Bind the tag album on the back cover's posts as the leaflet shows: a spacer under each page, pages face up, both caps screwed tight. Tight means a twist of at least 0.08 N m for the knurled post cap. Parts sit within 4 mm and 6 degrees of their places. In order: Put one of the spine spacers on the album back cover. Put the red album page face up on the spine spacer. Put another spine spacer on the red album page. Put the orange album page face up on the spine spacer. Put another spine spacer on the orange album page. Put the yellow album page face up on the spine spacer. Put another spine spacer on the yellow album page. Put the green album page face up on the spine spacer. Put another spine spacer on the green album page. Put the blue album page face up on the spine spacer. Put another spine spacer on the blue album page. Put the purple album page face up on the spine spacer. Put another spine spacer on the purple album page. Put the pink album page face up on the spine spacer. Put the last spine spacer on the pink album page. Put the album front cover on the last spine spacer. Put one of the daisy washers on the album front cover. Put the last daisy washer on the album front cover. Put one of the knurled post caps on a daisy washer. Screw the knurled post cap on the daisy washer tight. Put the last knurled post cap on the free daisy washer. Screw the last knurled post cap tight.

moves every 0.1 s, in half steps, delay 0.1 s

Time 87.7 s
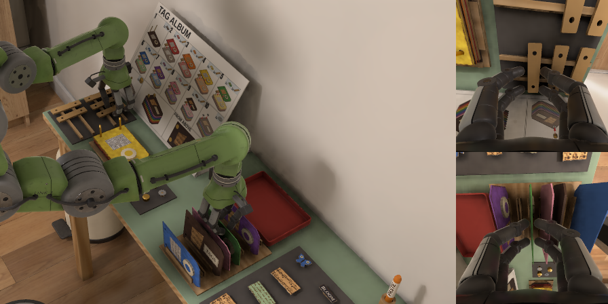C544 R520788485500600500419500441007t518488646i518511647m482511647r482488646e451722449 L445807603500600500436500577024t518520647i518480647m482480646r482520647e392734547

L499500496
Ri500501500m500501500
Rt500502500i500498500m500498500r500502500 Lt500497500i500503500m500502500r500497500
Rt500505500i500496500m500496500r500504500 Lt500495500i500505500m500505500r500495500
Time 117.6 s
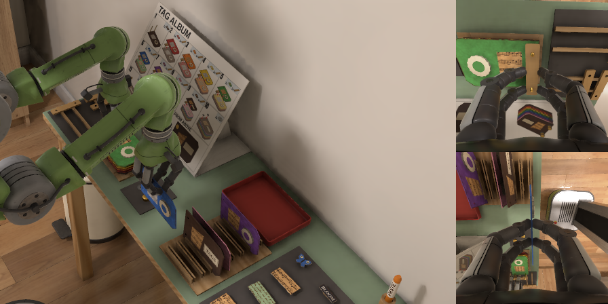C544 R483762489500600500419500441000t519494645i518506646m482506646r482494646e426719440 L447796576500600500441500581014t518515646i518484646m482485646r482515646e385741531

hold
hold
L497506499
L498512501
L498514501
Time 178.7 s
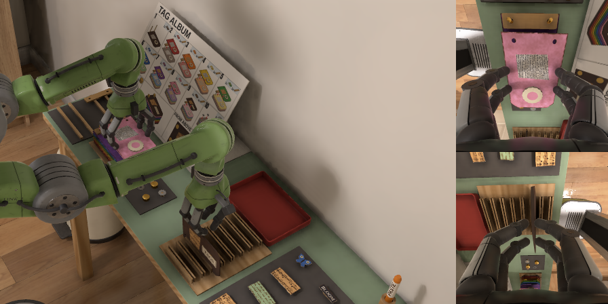C544 R510779477499600500419500441007t519488647i518512647m482512646r482488646e441720443 L456789557500600500582500558073t518545647i518456647m482456647r482548647e388741525

L477500520
L480500515
L488500508
hold
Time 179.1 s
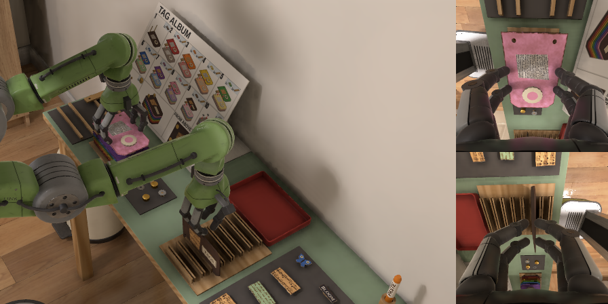C544 R510779477499600500419500441007t519488647i518512647m482512646r482488646e441720443 L453789560500600500581500559073t518545647i518456647m482456647r482548647e385741526

hold
hold
L498500501
L498504501500498500500
L499508498
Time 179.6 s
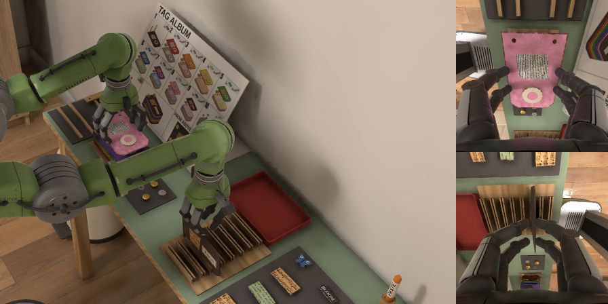C544 R510779477499600500419500441007t519488647i518512647m482512646r482488646e441720443 L453790560500600500581500559073t518545647i518456647m482456647r482548647e385741526

L499510498
L497510499
L497508499
L498508501
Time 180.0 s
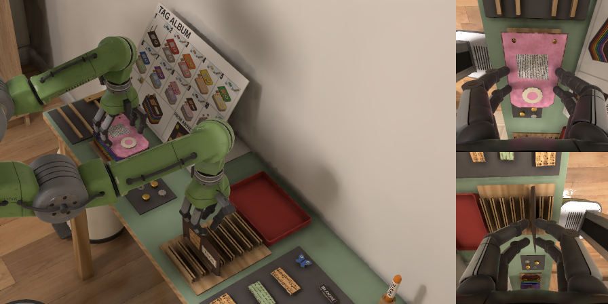C544 R510779477499600500419500441007t519488647i518512647m482512646r482488646e441720443 L453792560500600500581500559070t518543646i518457647m482456647r482548647e385742525

L498508501
L498508501
hold
hold
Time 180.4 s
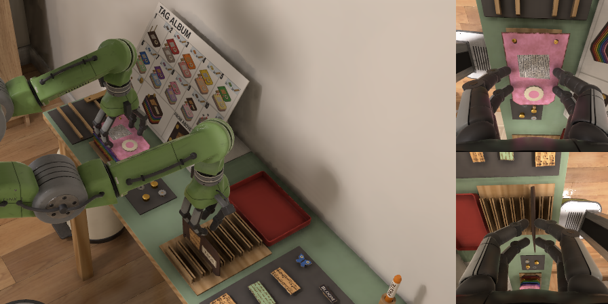C544 R510779477499600500419500441007t519488647i518512647m482512646r482488646e441720443 L453794560500600501580500559066t518541646i518459646m482468646r482533646e385742525

L498500501500500500500i500501500m500493501r500506500
Lr500509501
L500500500t500499501
hold
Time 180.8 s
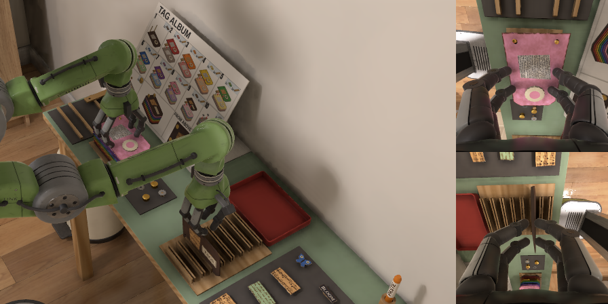C544 R510779477499600500419500441007t519488647i518512647m482512646r482488646e441720443 L453794560499600501580500560066t518540646i518458646m482461647r482539647e385742525

Lr500501500
hold
Li500503500
L498506501497502499500
L497510499t500503500i500500501m500497500r500503500
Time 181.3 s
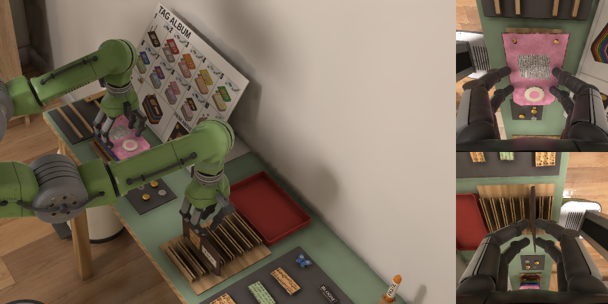C544 R510779477499600500419500441007t519488647i518512647m482512646r482488646e441720443 L453794560500600500581500559066t519540647i518457646m482460647r482540647e385742525

Lt500511500i500494501m500491500r500509500
Lt500518499i500487501m500486500r500514500
Lt500523498i500480500m500485500r500515500
Lt500518498i500480499
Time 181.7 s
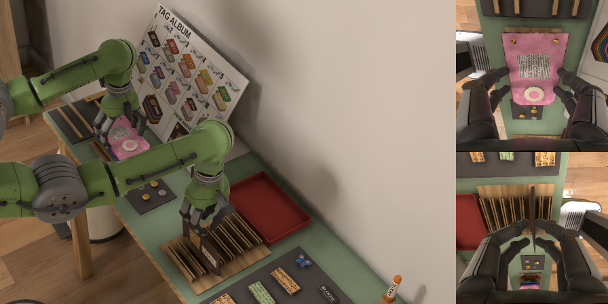C544 R510779477499600500419500441007t519488647i518512647m482512646r482488646e441720443 L453795560500600500581501559093t519556646i518447647m482447647r482553647e385742525

Lt500504500i500493499
Lt500496501i500501500
Lt500494501
hold
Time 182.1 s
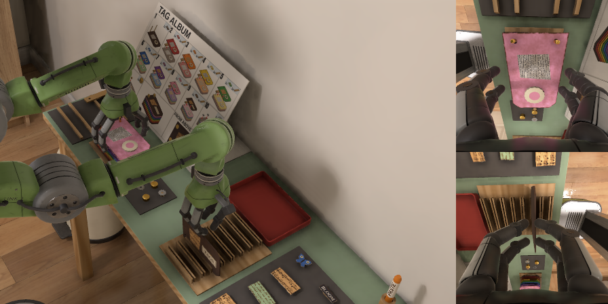C544 R510779477499600500419500441007t519488647i518512647m482512646r482488646e441720443 L453795560500600500581500559102t519559646i518441647m482442647r482558647e385742525

hold
hold
L498488501
L497474505
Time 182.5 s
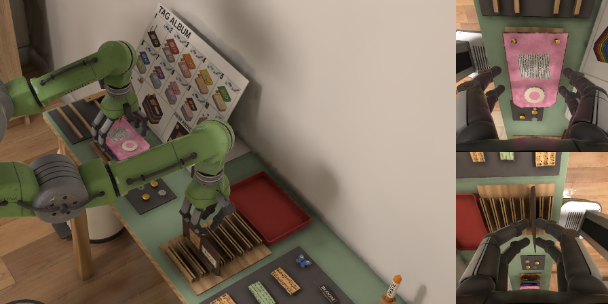C544 R510779477499600500419500441007t519488647i518512647m482512646r482488646e441720443 L453794560500600500581500559101t519558646i518442647m482442647r482558647e385742525

L491466518
L487464531500496500500t500498500i500502500m500502500r500498500
L490478528500484500500t500493500i500508500m500508500r500492500
L493492519500472500500t500489500i500511500m500511500r500489500
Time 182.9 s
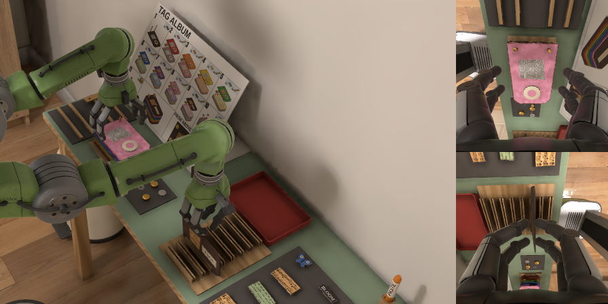C544 R510779477499600500419500441007t519488647i518512647m482512646r482488646e441720443 L451788566500600500576500565092t519554646i518446647m482447647r482554647e386741527

L491500524500466500500t500490500i500511500m500511500r500488500
L487500533500464500500t500493500i500511500m500511500r500488500
L484500541500464500500t500495500i500512500m500512500r500488500
L483500545500464500500t500495500i500512500m500512500r500488500
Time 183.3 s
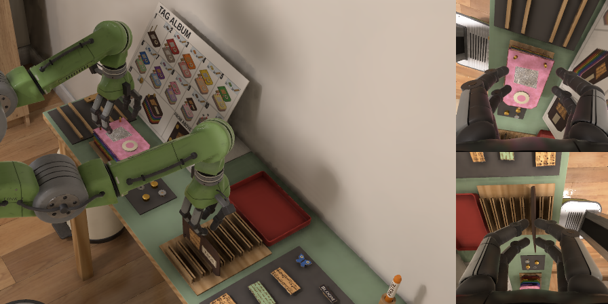C544 R510779477499600500419500441007t519488647i518512647m482512646r482488646e441720443 L448788573501600499555500583069t519545646i518459647m482460647r482539647e386740530

L483500545500466500500t500494500i500512500m500512500r500488500
L483502545500466500500t500493500i500512500m500512500r500488500
L485502545502464499500t500489500i500512500m500512500r500488500
L482500543503464501500t500488500i500512500m500511500r500489500
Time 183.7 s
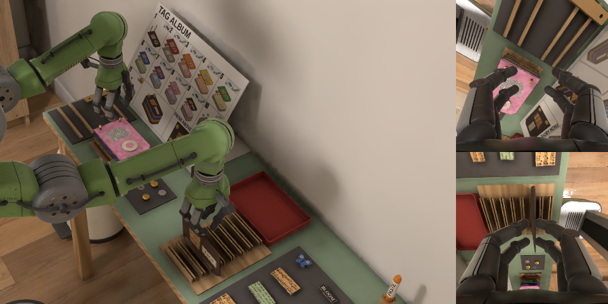C544 R510779477499600500419500441007t519488647i518512647m482512646r482488646e441720443 L445789584501600499531500595045t519535646i518473647m482474647r482525647e386738534

L482500543501466502500t500488500i500506500m500506500r500494500
L485500545500466500500t500488500i500505500m500504500r500496500
L483500545500466500500t500498500i500505499m500505499r500495499
L483500545502466499500t500496499i500511497m500511497r500490497
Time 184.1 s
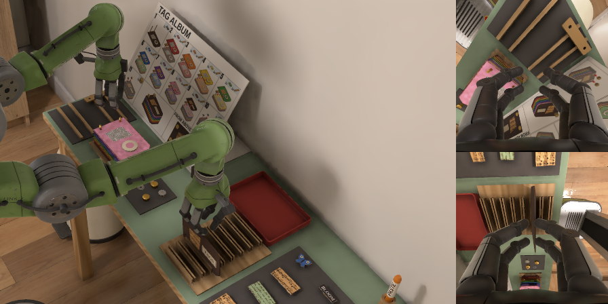C544 R510779477499600500419500441007t519488647i518512647m482512646r482488646e441720443 L442789594500600499505501600027t519524646i518481646m482481646r482519646e387737539

L482500543502464499500t500497500i500501500m500501500r500500499
L484500543500464500500t500496499i500502499m500502499r500498499
L485500545500466500500t500500501i500495501m500495501r500505501
L483500545502466499500t500499501
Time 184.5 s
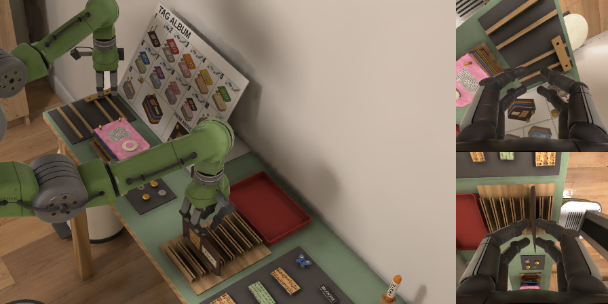C544 R510779477499600500419500441007t519488647i518512647m482512646r482488646e441720443 L438790604501600499478501597023t519521646i518482646m482482646r482518645e388734545

L484500543502466499500t500499501i500497501r500503501
L485500538500466500500
L488500529501464502500
L491500519502466499500
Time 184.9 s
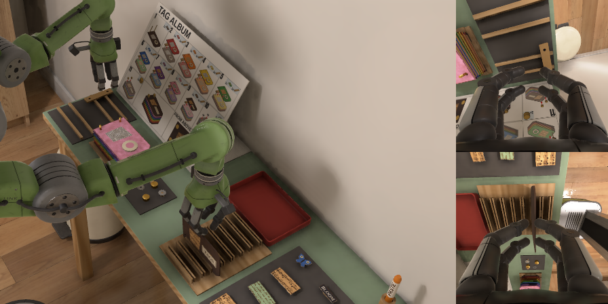C544 R510779477499600500419500441007t519488647i518512647m482512646r482488646e441720443 L435790612500600499452501588023t519520647i518480647m482480646r482520646e389732550

L493500517502472499500
L491506519500478500500
L491516524500488500500
L489528526
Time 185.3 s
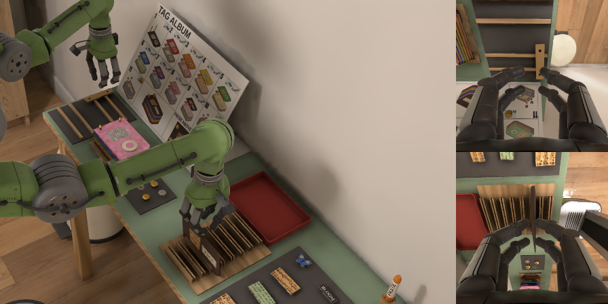C544 R510779477499600500419500441007t519488647i518512647m482512646r482488646e441720443 L434792616501600499441501581023t519520647i518480647m482480646r482520646e389730553

L491538518
L496540508
L498536501
L499526498
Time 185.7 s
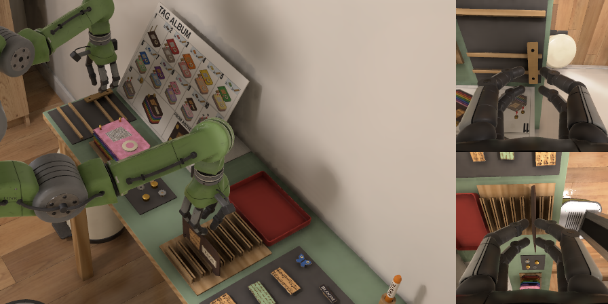C544 R510779477499600500419500441007t519488647i518512647m482512646r482488646e441720443 L433801619500600499441501581023t519520647i518480647m482480646r482520646e390730556

L499514496
hold
hold
Lt500499500i500502500m500501500r500499500
Lt500496499i500505499m500504499r500496499
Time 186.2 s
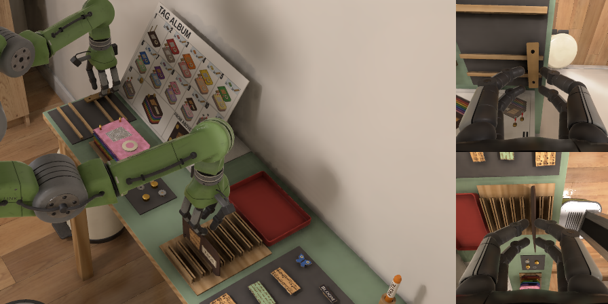C544 R510779477499600500419500441007t519488647i518512647m482512646r482488646e441720443 L433803619500600499441501581022t519519647i518481647m482481646r482519646e390730556

Lt500499500i500501500m500501500r500499500
hold
Lm500499501
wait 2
R495510497 L497504499500496500500t500502500i500498500m500498500r500502501
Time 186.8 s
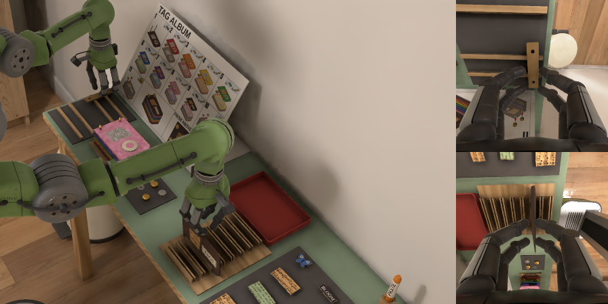C544 R510779477499600500419500441007t519488647i518512647m482512646r482488646e441720443 L433803619500600499441501581020t519518647i518482646m482481647r482518646e390730556

R492522496 L496512499503492501500
R492530496 L496514501503492501500r500502500
R492530496 L499514498
R495526497 L499514498
